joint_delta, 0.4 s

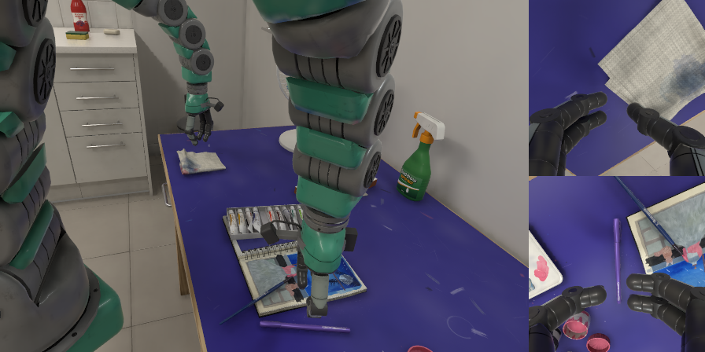R joints 39 5 21 34 -64 15 -33, 340 -473 80, 1 0 -100, 81 59 1, 19, tips 0 -19 129, 12 17 131, -12 18 131. L joints -33 15 22 17 -35 20 30, 672 121 52, 0 0 -100, -97 -23 0, 21, tips 0 20 145, 12 -19 146, -12 -19 146. Camera -11 -615 498, 71 50 -50, 60 -80 7

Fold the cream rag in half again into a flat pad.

R500500500500500500500499t500500500i500500500m500501500 L505500501504495496276502t500501500i500499500m500499500
